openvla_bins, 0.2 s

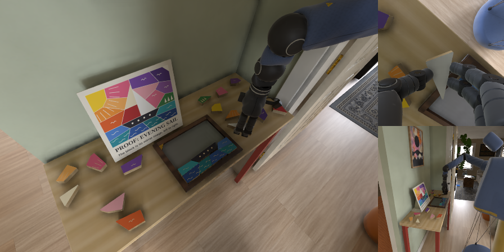R 204 -2 716, -6 60 80, -30 75 -59, 25, tips 0 -25 176, 15 24 178, -15 22 177. Base. Camera 629, 7 -60 -80

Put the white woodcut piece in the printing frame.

110 133 123 125 145 150 18 128 128 128 128 128 128 128 128 128 128 128 128
